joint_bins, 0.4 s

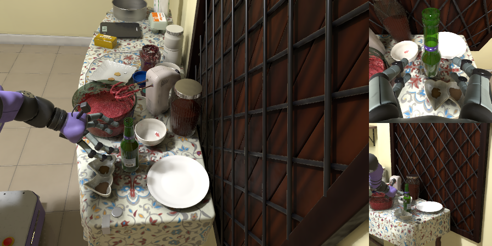R joints -102 -61 -113 145 16 -47 19, 534 -93 128, 82 3 -57, 4 -100 0, 89, tips 18 -53 146, 18 53 146, -18 53 146, -18 -53 146. Torso joints 511. Camera 609 -669 769, 17 70 -69, 99 -13 11

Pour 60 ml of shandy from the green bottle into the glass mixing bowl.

115 110 114 112 118 124 123 153 128 130 128 128 123 128 128 123 128 128 133 128 128
